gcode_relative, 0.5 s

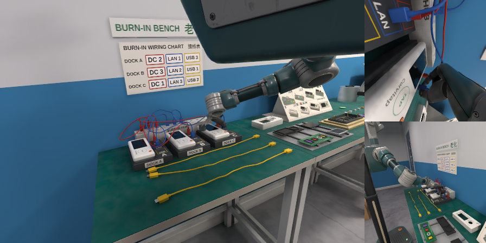R 445 -471 59, -18 -72 -68, 97 -26 2, 3, tips 15 33 125, 16 56 126, 7 45 63, -10 43 56, -22 42 51. Base. Camera -6 211 345, 70 -64 -31, -69 -72 -7

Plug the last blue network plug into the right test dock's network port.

G91 G1 X1.3 Y4.2 Z-0.6 A0.0 B0.0 C0.0 S0.0
M100 (thumb) 1.8 8.5 -4.0
M100 (index) 1.9 -9.8 -4.7
